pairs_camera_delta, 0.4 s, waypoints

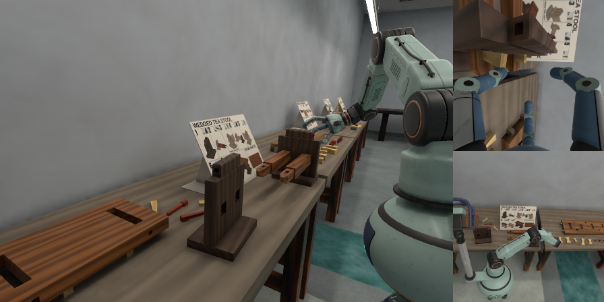R 380 -78 1171, -88 39 28, -22 -85 49, 81, tips 0 -49 147, 42 25 146, -42 24 147. Base. Camera 399, 4 -97 -25

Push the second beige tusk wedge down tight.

position x=-5 y=+12 z=-5 rotation rx=-0.1 ry=-0.1 rz=-0.1 grip=+1 thumb thumb_x=+0 thumb_y=+0 thumb_z=+0 index index_x=+1 index_y=+0 index_z=+1 middle middle_x=+0 middle_y=+0 middle_z=+0 | base forward=+0 left=+0 turn_left=+0.0
